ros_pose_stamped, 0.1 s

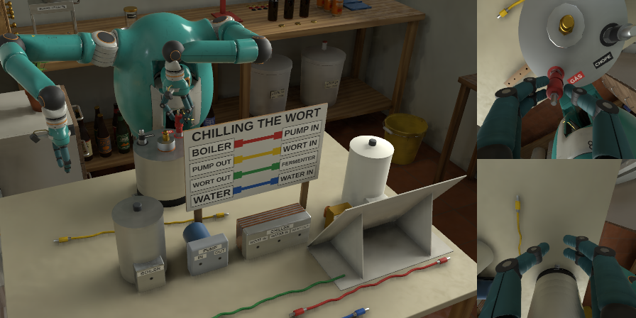R 391 -453 974, 0 0 -100, -100 -9 0, 21, tips 0 -20 146, 12 19 147, -12 18 146. L 343 -64 1043, 1 2 -100, -65 -76 -2, 22, tips 0 20 144, 12 -19 146, -12 -19 146. Base. Camera 1815 -509 1877, -76 35 -55, 40 91 2
right_pose: {position: {x: 0.3914, y: -0.4535, z: 0.9736}, orientation: {x: -0.739, y: 0.674, z: 0.001, w: 0.001}}
right_gripper: {position: 0.0211}
right_thumb: {thumb_x: 0.0000, thumb_y: -0.0199, thumb_z: 0.1455}
right_index: {index_x: 0.0115, index_y: 0.0185, index_z: 0.1470}
right_middle: {middle_x: -0.0115, middle_y: 0.0181, middle_z: 0.1462}
left_pose: {position: {x: 0.3431, y: -0.0644, z: 1.0429}, orientation: {x: -0.939, y: 0.344, z: -0.002, w: 0.009}}
left_gripper: {position: 0.0220}
left_thumb: {thumb_x: 0.0000, thumb_y: 0.0198, thumb_z: 0.1443}
left_index: {index_x: 0.0115, index_y: -0.0192, index_z: 0.1458}
left_middle: {middle_x: -0.0115, middle_y: -0.0194, middle_z: 0.1458}
base: {forward: 0.0000, left: 0.0000, turn_left: 0.000}

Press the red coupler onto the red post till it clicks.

right_pose: {position: {x: 0.3913, y: -0.4535, z: 0.9735}, orientation: {x: -0.739, y: 0.674, z: 0.001, w: 0.001}}
right_gripper: {position: 0.0212}
right_thumb: {thumb_x: 0.0000, thumb_y: -0.0201, thumb_z: 0.1455}
right_index: {index_x: 0.0115, index_y: 0.0186, index_z: 0.1469}
right_middle: {middle_x: -0.0115, middle_y: 0.0182, middle_z: 0.1462}
left_pose: {position: {x: 0.3426, y: -0.0640, z: 1.0423}, orientation: {x: -0.939, y: 0.344, z: -0.001, w: 0.009}}
left_gripper: {position: 0.0437}
left_thumb: {thumb_x: 0.0000, thumb_y: 0.0308, thumb_z: 0.1453}
left_index: {index_x: 0.0115, index_y: -0.0304, index_z: 0.1463}
left_middle: {middle_x: -0.0115, middle_y: -0.0324, middle_z: 0.1468}
base: {forward: -0.0001, left: 0.0001, turn_left: 0.000}
